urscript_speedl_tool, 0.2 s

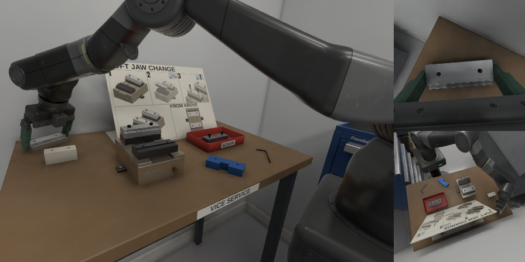R -449 244 567, -39 91 15, 38 0 93, 104. Camera 265, 2 31 95, 100 -7 0

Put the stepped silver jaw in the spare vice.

speedl(in_tool([0.030, 0.000, -0.115, 0.00, -0.03, -0.12]), a=5)
rq_move(38)
